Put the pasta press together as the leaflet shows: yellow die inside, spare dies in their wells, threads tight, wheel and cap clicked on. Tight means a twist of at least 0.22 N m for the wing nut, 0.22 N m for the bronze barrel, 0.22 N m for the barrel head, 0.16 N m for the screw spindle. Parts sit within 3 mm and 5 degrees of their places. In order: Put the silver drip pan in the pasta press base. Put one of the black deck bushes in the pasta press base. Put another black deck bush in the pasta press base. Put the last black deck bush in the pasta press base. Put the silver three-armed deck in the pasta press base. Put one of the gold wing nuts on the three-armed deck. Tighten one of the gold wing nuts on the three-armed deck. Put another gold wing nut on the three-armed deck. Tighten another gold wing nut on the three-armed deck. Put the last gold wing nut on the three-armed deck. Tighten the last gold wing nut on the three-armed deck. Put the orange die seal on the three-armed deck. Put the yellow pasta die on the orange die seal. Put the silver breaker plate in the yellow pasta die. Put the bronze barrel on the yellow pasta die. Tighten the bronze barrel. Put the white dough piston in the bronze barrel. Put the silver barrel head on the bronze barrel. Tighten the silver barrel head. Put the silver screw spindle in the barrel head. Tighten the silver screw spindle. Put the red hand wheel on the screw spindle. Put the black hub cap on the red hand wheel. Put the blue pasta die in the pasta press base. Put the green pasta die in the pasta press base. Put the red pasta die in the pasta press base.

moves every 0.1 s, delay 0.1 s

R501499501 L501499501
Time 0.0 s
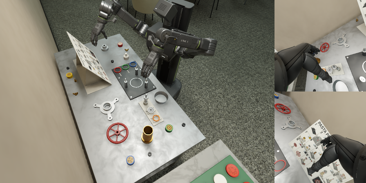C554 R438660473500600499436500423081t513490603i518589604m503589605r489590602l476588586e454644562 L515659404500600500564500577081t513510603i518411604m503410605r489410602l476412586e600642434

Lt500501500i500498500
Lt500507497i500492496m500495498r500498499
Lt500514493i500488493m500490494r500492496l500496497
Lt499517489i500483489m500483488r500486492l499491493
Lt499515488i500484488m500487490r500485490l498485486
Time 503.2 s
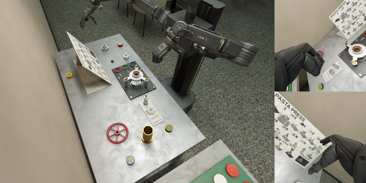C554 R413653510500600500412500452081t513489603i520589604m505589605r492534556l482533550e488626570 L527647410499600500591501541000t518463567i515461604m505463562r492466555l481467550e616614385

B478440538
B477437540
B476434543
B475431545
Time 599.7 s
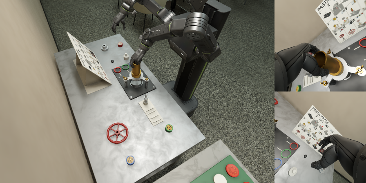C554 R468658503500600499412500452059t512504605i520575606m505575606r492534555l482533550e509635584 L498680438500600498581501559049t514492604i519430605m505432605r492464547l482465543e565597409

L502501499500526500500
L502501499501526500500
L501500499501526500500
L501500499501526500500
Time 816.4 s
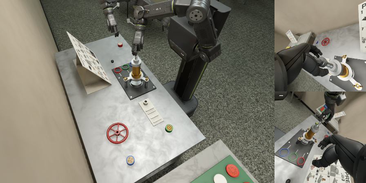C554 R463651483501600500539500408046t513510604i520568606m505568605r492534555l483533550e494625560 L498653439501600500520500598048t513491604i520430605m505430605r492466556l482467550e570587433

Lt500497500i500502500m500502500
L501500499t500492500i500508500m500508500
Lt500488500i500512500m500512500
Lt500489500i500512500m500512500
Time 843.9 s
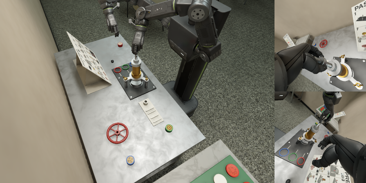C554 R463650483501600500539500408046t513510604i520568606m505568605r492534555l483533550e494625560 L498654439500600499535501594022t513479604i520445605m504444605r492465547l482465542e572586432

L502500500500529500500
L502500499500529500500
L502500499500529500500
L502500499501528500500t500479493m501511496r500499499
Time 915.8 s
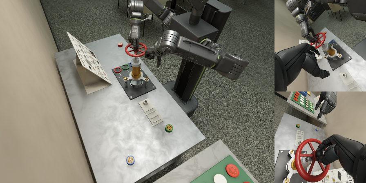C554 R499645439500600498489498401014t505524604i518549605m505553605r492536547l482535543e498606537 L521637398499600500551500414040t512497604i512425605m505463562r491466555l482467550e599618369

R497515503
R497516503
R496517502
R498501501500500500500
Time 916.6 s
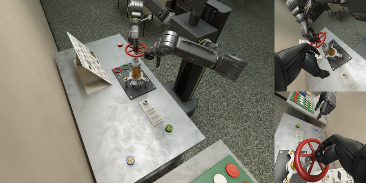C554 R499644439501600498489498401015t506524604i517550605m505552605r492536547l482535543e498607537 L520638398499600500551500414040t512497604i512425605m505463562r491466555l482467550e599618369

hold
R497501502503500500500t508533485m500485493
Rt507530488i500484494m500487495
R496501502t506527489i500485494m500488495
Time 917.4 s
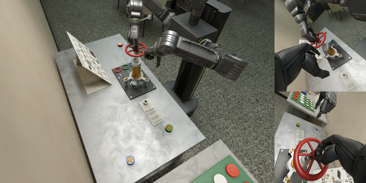C554 R498644439501600501489501401015t508524604i521550606m506553605r492536547l482535543e498606536 L520637398499600500551500414040t512497604i512425605m505463562r491466555l482467550e599618369

Rt502521493i496488496
Rt502521493
Rm500491496
Rt502520493
hold
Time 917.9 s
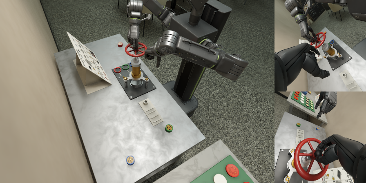C554 R498644439501600501489501401015t508524604i521550606m505553605r492536547l482535543e498606536 L520637398499600500551500414040t512497604i512425605m505463562r491466555l482467550e599618369

hold
R498500502
hold
R498499502
hold
R498498502t502519494
hold
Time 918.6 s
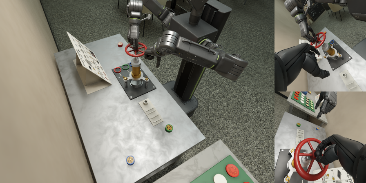C554 R498644439501600502489502401015t507524604i520551606m506553606r492536547l482535543e498606536 L520637398499600500551500414040t512497604i512425605m505463562r491466555l482467550e599618369

R498497502
R499500502i497487495
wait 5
R500500502
hold
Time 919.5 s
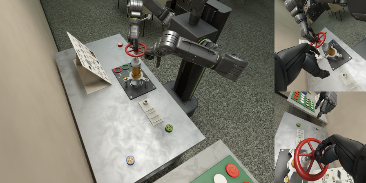C554 R498644439501600502489502401015t507524604i520551606m506553605r492536547l482535543e498606536 L520637398499600500551500414040t512497604i512425605m505463562r491466555l482467550e599618369

hold
hold
Rt501513496i498491496m499493497
Rt500504499i500497499m500498499
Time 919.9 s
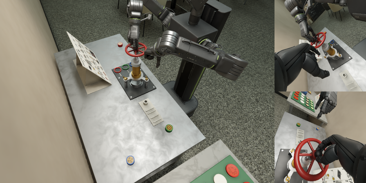C554 R498644439501600501489502401015t506524604i520550606m506553605r492536547l482535543e498606536 L520637398499600500551500414040t512497604i512425605m505463562r491466555l482467550e599618369

Rt500499500i500501500m500501500
Rt500499500i500502500m500501500
Rt500498500i499502500m500502500
Rt500498500i499503500m500502500
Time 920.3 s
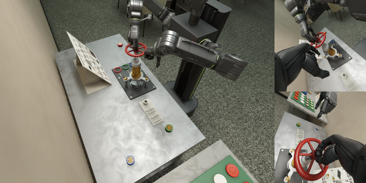C554 R498644439501600502489502401019t507522604i520553606m506555606r492536547l482535543e498606536 L520637398499600500551500414040t512497604i512425605m505463562r491466555l482467550e599618369

Rt501494500i500508500m500506500r500500501l500500501
Rt504495500i500510499m500508499r500499504
R501499501t505497500i500507499m500508499r500497504l500498504
Rt504500500i500502500m500502500r500499504l500499503
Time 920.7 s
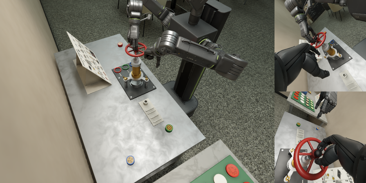C554 R498644439501600502489502401032t509517604i520561605m506561605r492536549l482535544e498606536 L520637398499600500551500414040t512497604i512425605m505463562r491466555l482467550e599618369

Ri500499500m500499500r500500502l500498505
Rt501501500r500500502
Ri500499500m500498500l501499502
Rt501500500r500500502l501500501
Rr500500502
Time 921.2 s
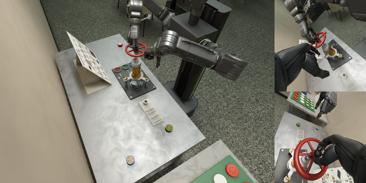C554 R498644439501600502489502401031t512518604i520561605m506561605r492534553l482533549e498606536 L520637398499600500551500414040t512497604i512425605m505463562r491466555l482467550e599618369

Rl500500501
Rr500499502
Rt500504500i500495500m500496500
hold
Rt500504500i500495500m500496500
Rt500504500i500495500m500496500
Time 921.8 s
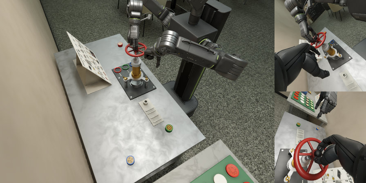C554 R498644439501600502489502401024t512521604i520557605m506557605r492533556l482533550e498606536 L520637398499600500551500414040t512497604i512425605m505463562r491466555l482467550e599618369

Ri500495500m500496500
Rt500501500i500495500m500495500
Rt500503499i500498499m500499499
Rt501510497i499496498m499497498r500501498l500501498
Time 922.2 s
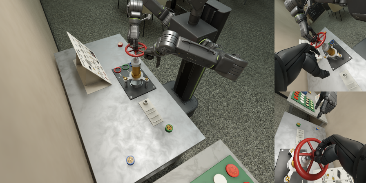C554 R498644439501600502489502401020t512522605i520553606m506554605r492533556l482533550e498606536 L520637398499600500551500414040t512497604i512425605m505463562r491466555l482467550e599618369

Rt502516495i499494497m499495497r500500497l501500498
Rt502516496i499493498m499494498l501500498
Ri499492498m500493498r500500498l501500498
Rr500500498l500500498
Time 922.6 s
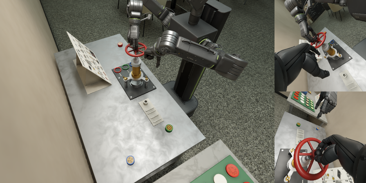C554 R498644439501600502489502401017t513524604i520553605m505554605r492533553l483533548e498606536 L520637398499600500551500414040t512497604i512425605m505463562r491466555l482467550e599618369

Rr500500498l500500498
Rr500500498l500500498
hold
Rr500500498l500500498
hold
R499499501
R498498502r500501498l500501499
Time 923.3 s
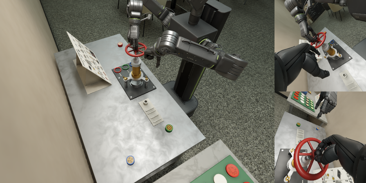C554 R498644439501600502489502401017t513524604i521553605m505554605r492533549l482533544e498606536 L520637398499600500551500414040t512497604i512425605m505463562r491466555l482467550e599618369

hold
R499497502
hold
R499498501
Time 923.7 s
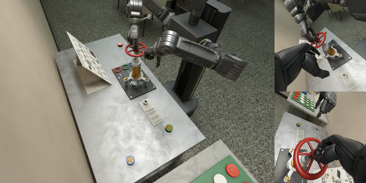C554 R498644439501600502489502401017t513524604i521553605m505554605r492534548l482534543e498606536 L520637398499600500551500414040t512497604i512425605m505463562r491466555l482467550e599618369

R499498501t500514495r499501499l500501499
hold
R500498501
R500500501
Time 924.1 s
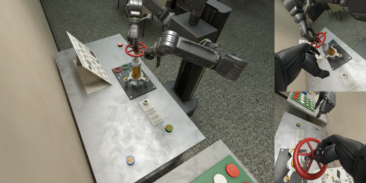C554 R498643439501600502489502401017t514524604i521553605m505553605r491535547l482535543e498606536 L520637398499600500551500414040t512497604i512425605m505463562r491466555l482467550e599618369

hold
hold
hold
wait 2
R500499502
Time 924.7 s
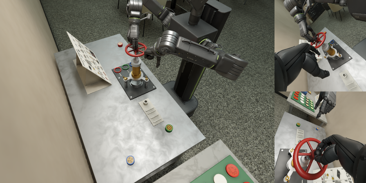C554 R498643439501600501489502401017t513524604i521553605m505553605r491535547l482535542e498606536 L520637398499600500551500414040t512497604i512425605m505463562r491466555l482467550e599618369

R501498502
R501497502
R501496501
R501495501499500500500
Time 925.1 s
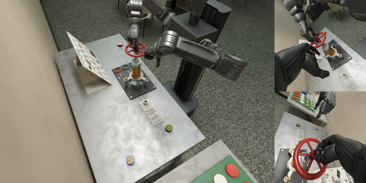C554 R498643439501600502489502401017t513524604i521553605m505554605r491535547l482535542e498606536 L520638398499600500551500414040t512497604i512425605m505463562r491466555l482467550e599618369

R501495502498500500500
R501495502
R500496502
hold
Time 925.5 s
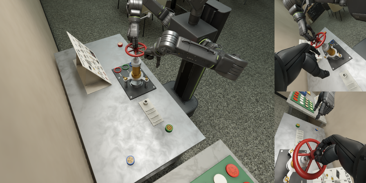C554 R498642439501600500489500401017t512524604i521553605m505554605r491535547l482535542e498606537 L520637398499600500551500414040t512497604i512425605m505463562r491466555l482467550e599618369

hold
Rt501513496i498491497r500501500
hold
hold
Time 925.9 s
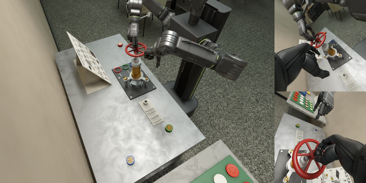C554 R497641439501600500489500401017t512524604i520553605m505554605r491535547l482535542e498606537 L520637398499600500551500414040t512497604i512425605m505463562r491466555l482467550e599618369

R502499501499500500500
R503500500497500500500
hold
R502501501497500500500
